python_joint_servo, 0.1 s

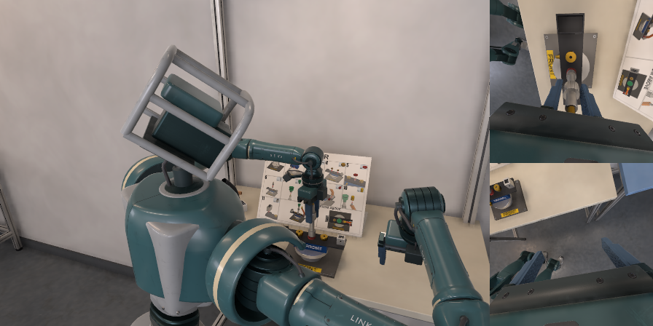R joints 80 81 -62 127 -87 84 18, 399 -300 1104, 34 18 -92, 47 -88 1, 110. L joints 91 27 -95 83 -89 86 162, 519 115 987, 0 0 -100, 96 28 0, 33. Torso joints 439. Base. Camera -257 -634 1644, 52 76 -39, 81 -59 -6
right.servo_j([1.394, 1.420, -1.076, 2.217, -1.526, 1.464, 0.315])
right.gripper.move(0.110)
left.servo_j([1.586, 0.475, -1.653, 1.454, -1.548, 1.493, 2.827])
left.gripper.move(0.033)
torso.move(0.439)
base.move(0.000, 0.000, 0.000)

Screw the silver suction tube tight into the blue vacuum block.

left.servo_j([1.585, 0.475, -1.652, 1.453, -1.548, 1.494, 2.874])
